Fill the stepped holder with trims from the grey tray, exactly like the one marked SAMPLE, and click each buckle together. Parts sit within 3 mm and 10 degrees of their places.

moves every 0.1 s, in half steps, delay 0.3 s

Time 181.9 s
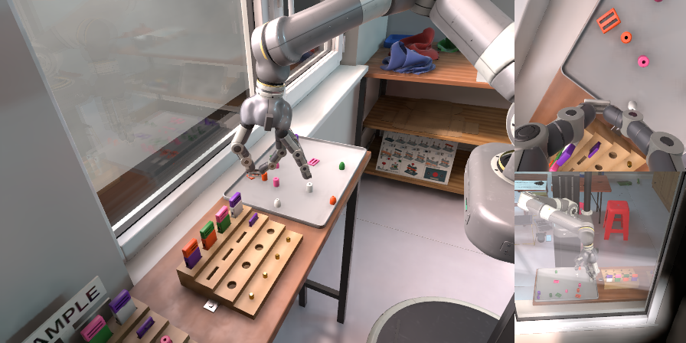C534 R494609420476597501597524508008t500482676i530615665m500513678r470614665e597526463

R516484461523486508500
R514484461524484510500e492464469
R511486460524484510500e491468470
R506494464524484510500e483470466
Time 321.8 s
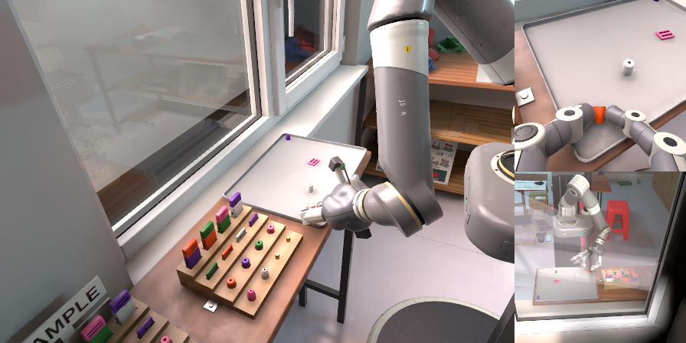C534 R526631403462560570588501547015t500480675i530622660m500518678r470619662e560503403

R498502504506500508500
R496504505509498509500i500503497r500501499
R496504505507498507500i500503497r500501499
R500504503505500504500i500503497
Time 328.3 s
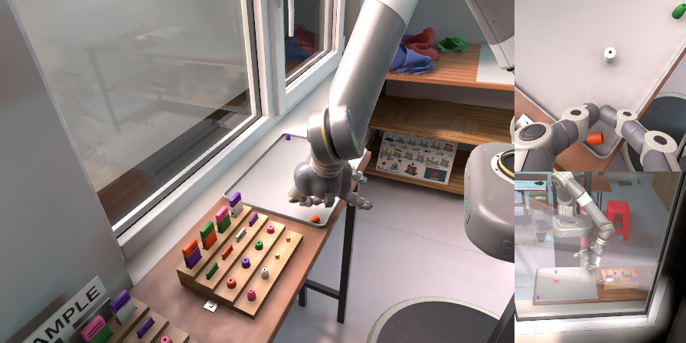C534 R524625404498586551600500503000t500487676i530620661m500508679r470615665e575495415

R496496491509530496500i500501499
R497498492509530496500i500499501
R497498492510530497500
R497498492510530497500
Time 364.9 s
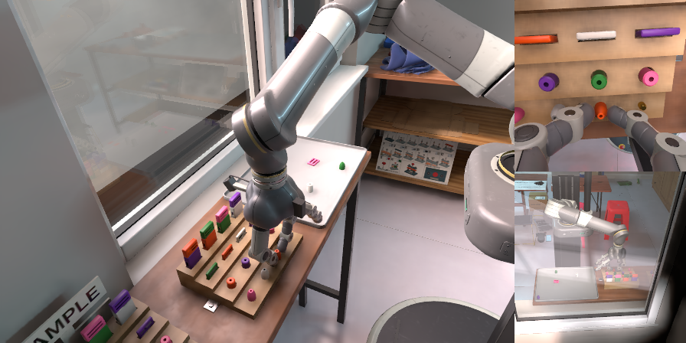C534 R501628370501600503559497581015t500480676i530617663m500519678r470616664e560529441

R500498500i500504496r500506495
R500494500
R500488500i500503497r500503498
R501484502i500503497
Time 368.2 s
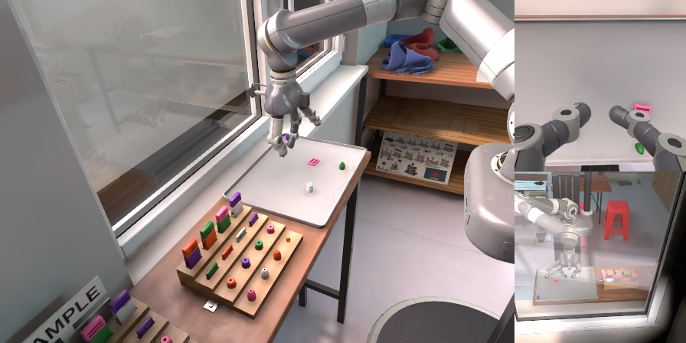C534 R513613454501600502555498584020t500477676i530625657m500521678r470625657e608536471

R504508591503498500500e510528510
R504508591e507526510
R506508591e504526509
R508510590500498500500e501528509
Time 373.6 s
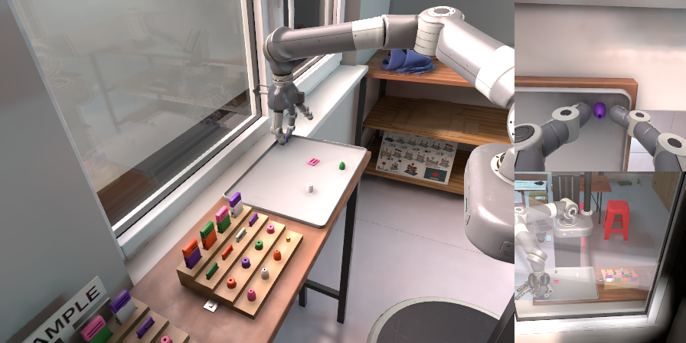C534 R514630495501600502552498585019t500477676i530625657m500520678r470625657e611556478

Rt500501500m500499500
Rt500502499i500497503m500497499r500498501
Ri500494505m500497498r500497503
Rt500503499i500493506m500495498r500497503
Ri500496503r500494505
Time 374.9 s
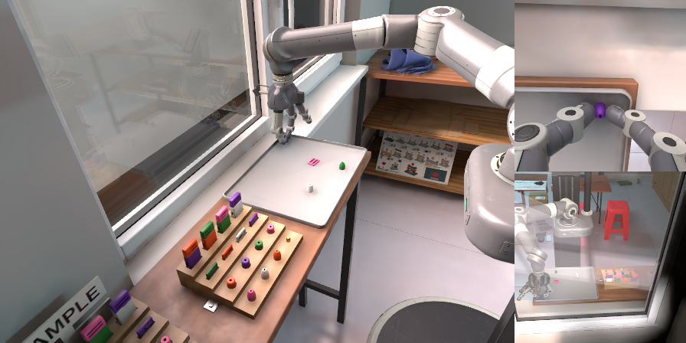C534 R514630494501600502552498585011t500482676i530616664m500516678r470614666e611556478

R502492499
hold
R501500502
hold
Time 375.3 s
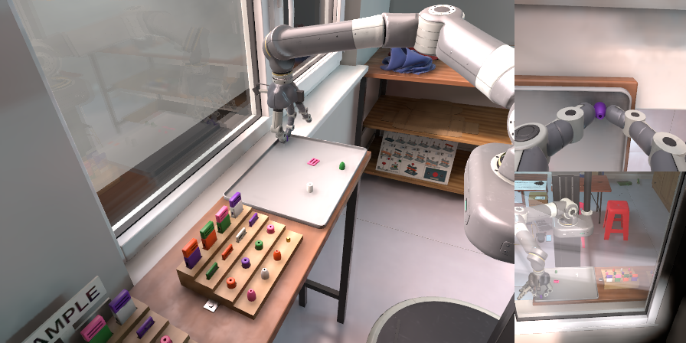C534 R514629494501600502552498585011t500482676i530616664m500516678r470614666e611555477

hold
R500494493
R501488487
R500484483
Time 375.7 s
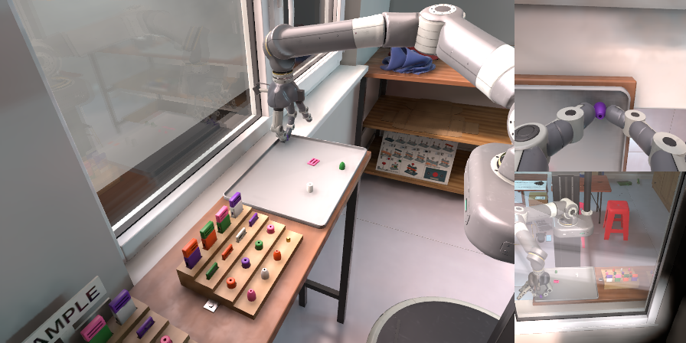C534 R514629494501600502552498585011t500482676i530616664m500516678r470614666e611555477

R501484477
R501490467
R501494460
R503498453500502500500e503490498
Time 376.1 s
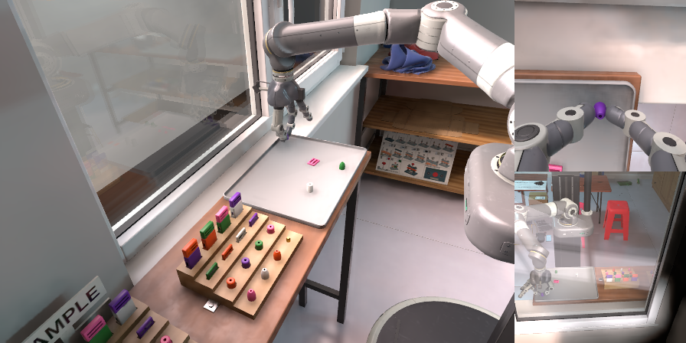C534 R514626491501600502552498585011t500482676i530616664m500516678r470614666e612552477

R504498448e503490498
R502498442e500486497
R503498439499502498500e498484497
R503498439e497484495
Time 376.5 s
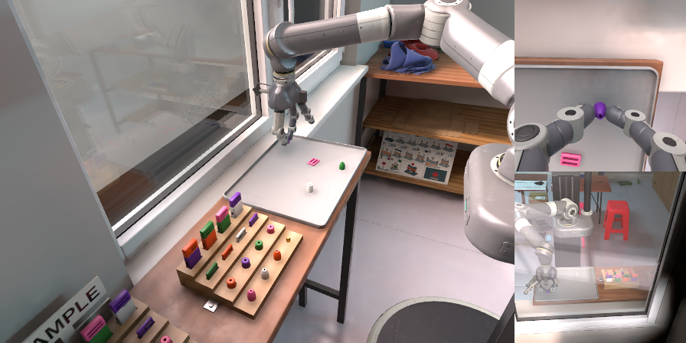C534 R515625480500600502553498585011t500482676i530616664m500516678r470614666e613549476

R502498437e495484493
R502496434500502500500e495482493
R502496434e493482493
R501498436e490482493
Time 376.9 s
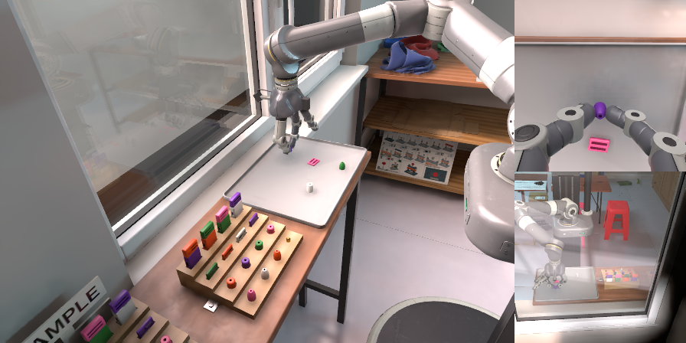C534 R515624466501600502554498584010t500482676i530616664m500516678r470614666e612545475

R501500436497502500500e487484492
R502498437e487484492
R503496436e484484492
R503496436500502500500e483484490
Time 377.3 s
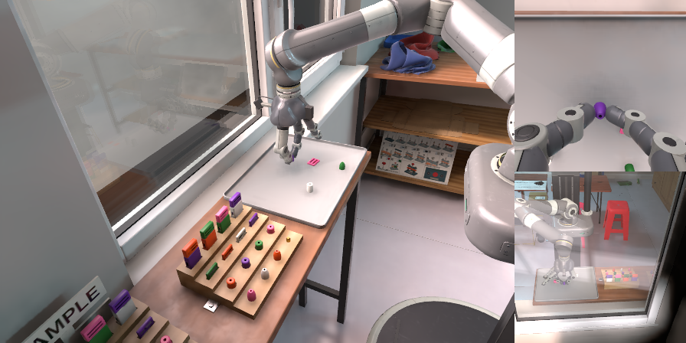C534 R515624452501600502555498583010t500482676i530616664m500516678r470614666e610541473

R503496436e482482488
R503498436e479482488
R503498436e477484489
R502496437499502498500e476484487
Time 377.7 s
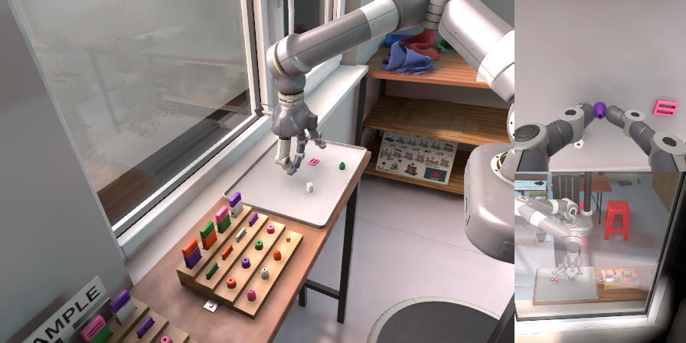C534 R516623436501600502556498583010t500482676i530616664m500516678r470614666e606537471

R502494437e474484484
R502496437500502500500e474484484
R502498434e473484483
R497496434e466484480
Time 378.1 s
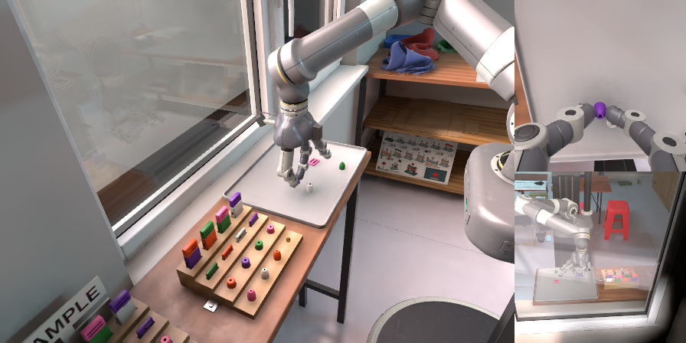C534 R516622421501600502557497582010t500482676i530616664m500516678r470614666e600533468

R491496433e459486478
R485498434498502501500e455488475
R482498437e454492474
R481496440e453492472
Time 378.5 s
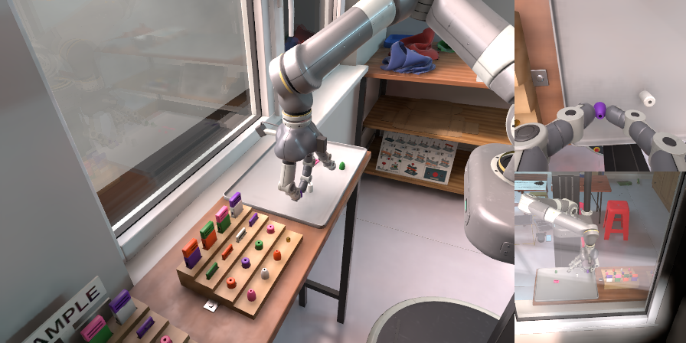C534 R516622408501600503558497582010t500482676i530616664m500516678r470614666e592529463

R481496440e453494469
R479498444e456496470
R481498450500502500500e460496472
R484498457
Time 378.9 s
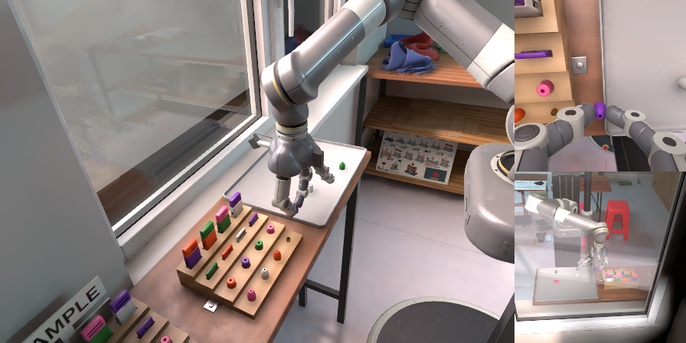C534 R511621394501600502558498581010t500482676i530616664m500516678r470614666e582527457

R488502462
R489506471
R493510480
R497514490
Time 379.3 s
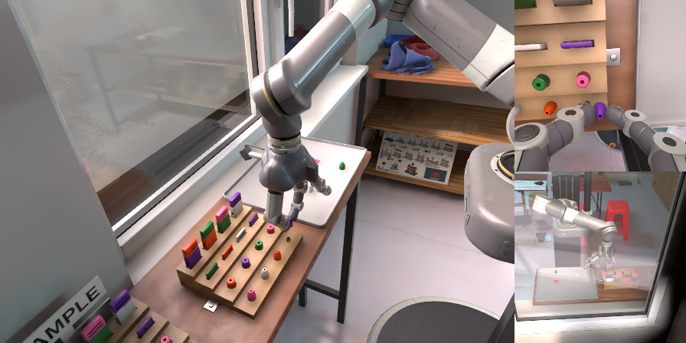C534 R508621384501600503559497581010t500482676i530616664m500516678r470614666e573526451

R500514497
R502508499
hold
hold
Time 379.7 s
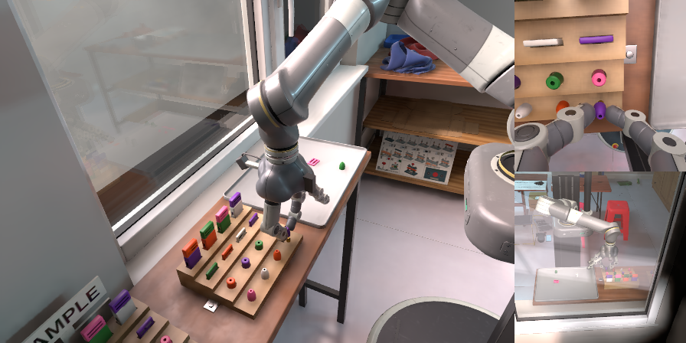C534 R507624382501600502559497581010t500482676i530616664m500516678r470614666e571527449

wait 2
R502500503
R504502502
hold
R500502500
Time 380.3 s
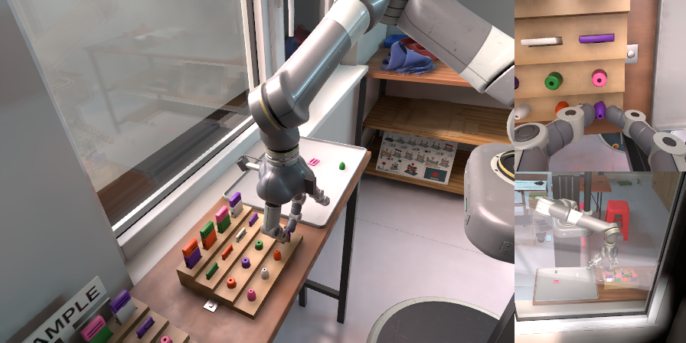C534 R507624381501600502559497581010t500482676i530616664m500516678r470614666e571527449

R501504502
R501504502
R500504500
R500504500
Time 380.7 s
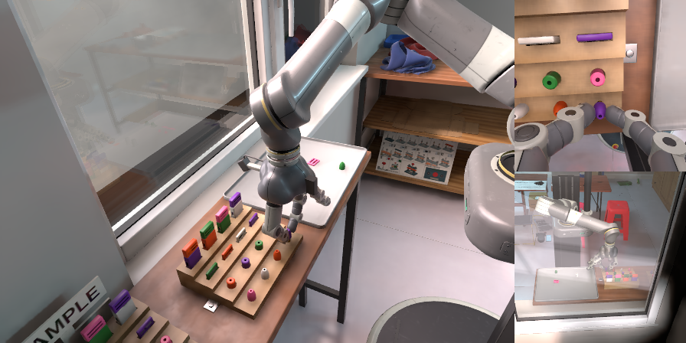C534 R507625382501600502559497581010t500482676i530616664m500516678r470614666e571527450

R500504500
R500504500e498510504
R500506500
R500504500
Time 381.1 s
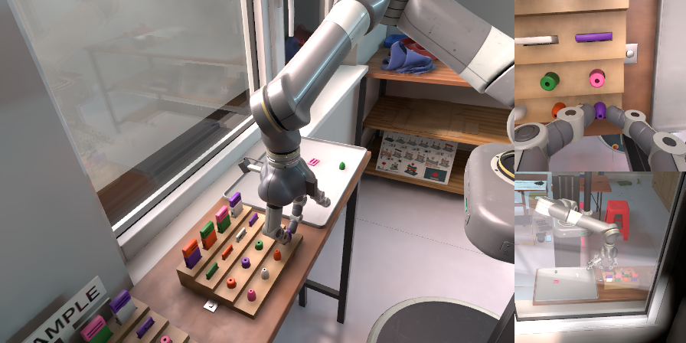C534 R507626382501600502559497581010t500482676i530616664m500516678r470614666e571528450

R500502497
hold
R500502500
hold
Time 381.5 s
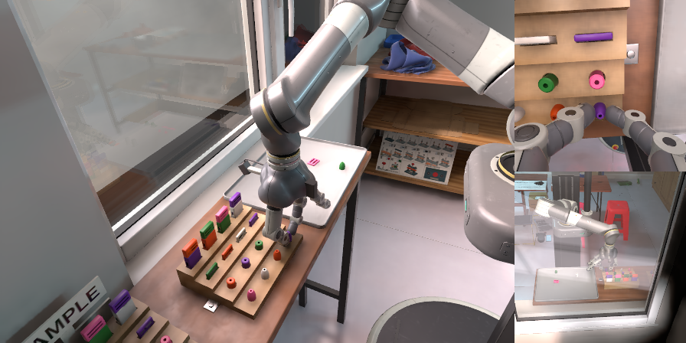C534 R507627382501600502559498581010t500482676i530616664m500516678r470614666e570529450

hold
hold
Rt500501499m500498499r500503498
Rt500501500m500499500r500501500
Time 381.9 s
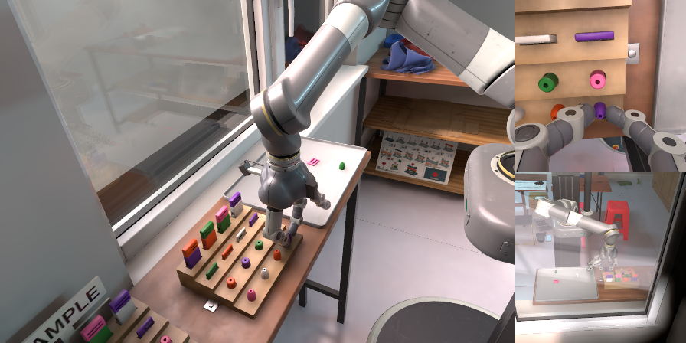C534 R507627382501600502559497581010t500482676i530616664m500516678r470614666e570529450

Rt500498500m500502500
Rt500497500m500503500
Rt500496500m500504500
Ri500501499r500501499
Ri500504497r500506496
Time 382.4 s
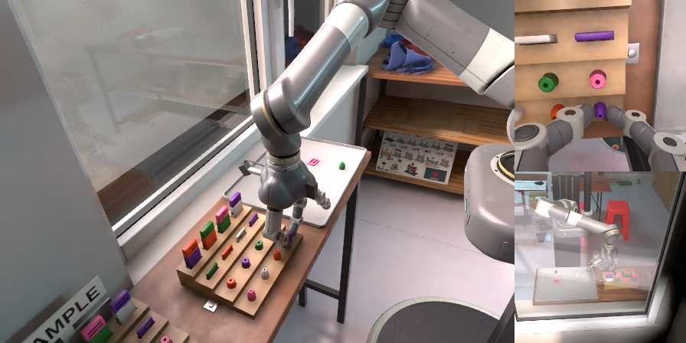C534 R507627382501600502559498581014t500480676i530616664m500518678r470614666e570529450

Ri500506495r500508494
R500498500i500506495r500508494
R500494500i500505496r500505495
R500488500r500503497
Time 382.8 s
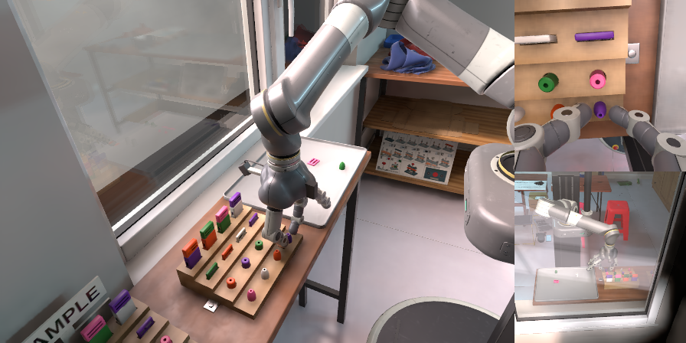C534 R507627382501600502559497581019t500478676i530619661m500520679r470619662e570529450

R500482500r500503497
R500478500r500503497
R500478500
R500484500r500503497
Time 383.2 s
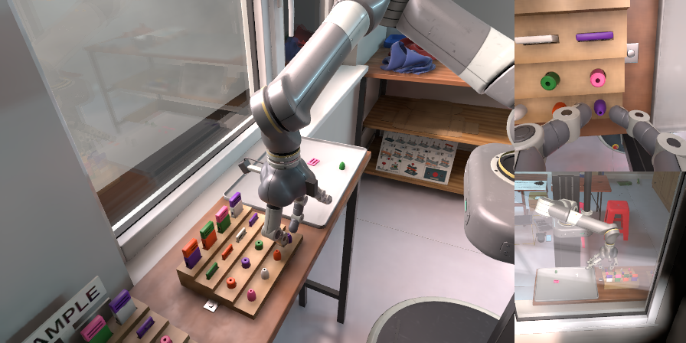C534 R507625382501600502559498581019t500478676i530625657m500520679r470621661e571528450

Rr500503497
R500498500r500503497
hold
Rr500503497
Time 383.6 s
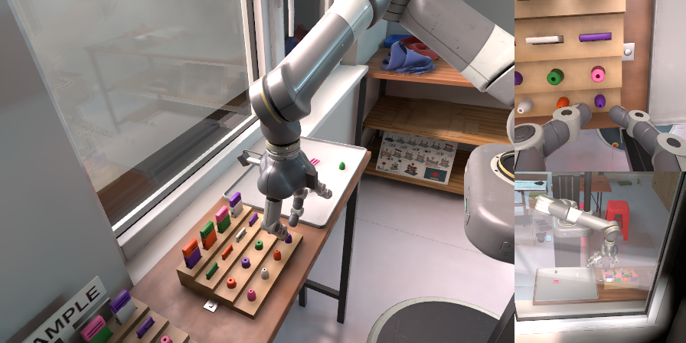C534 R507621382501600502559498581019t500478676i530625657m500520679r470619662e572525449

R501488502t500495500m500505500r500503497
R501468504r500503497e511488502
R504450509t500493500m500507500e521480502
R509440516t500489500m500511500r500505496e533470501
R517440530t500494500m500506500r500506495e545470507
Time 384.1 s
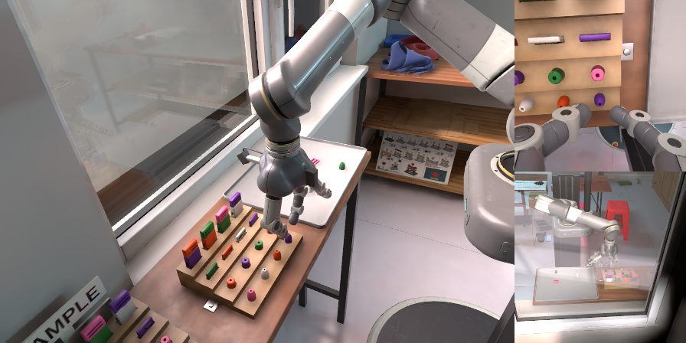C534 R507616382501600502559498581027t500474676i530624657m500524679r470616665e573524449

R527448547t500488500m500511500e557478521
R534460562t500495500m500504500r500505496
R536466568t500488499m500511499r500505496
R536468570t500495499m500504499r500505496e571494528
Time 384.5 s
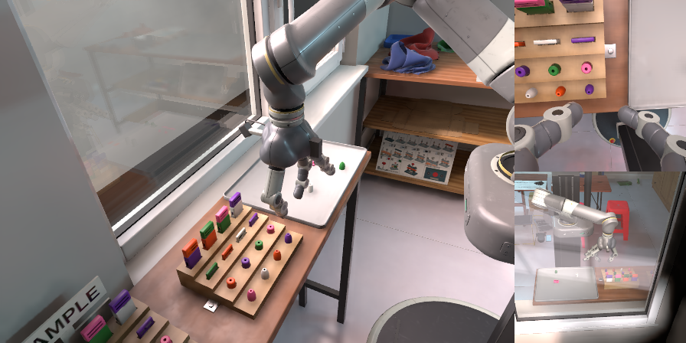C534 R511605389500600502559498581043t500466676i530624657m500532679r470618663e584518451

R539468571t500488500m500511500r500504496e571500528
R540468572t500495500m500505500e571498523
R542468573t500488500m500512500r500502498e573498519
R539470568t500494500m500505500e569500514
